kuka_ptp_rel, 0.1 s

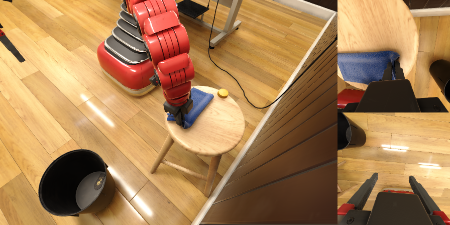R joints 3 29 -20 3 -2 -34 37, 639 99 555, 0 0 -100, 0 -100 0, 80. L joints 30 26 17 2 -4 -29 33, 406 674 466, -15 9 -98, 99 10 -14, 7. Torso joints 321. Camera 668 821 957, -44 -34 -83, -66 75 5

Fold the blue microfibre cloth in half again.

L: PTP_REL {A1 0.03, A2 0.03, A3 0.02, A4 0.02, A5 -0.04, A6 -0.05, A7 -0.08}
L: GRIP(5.8)
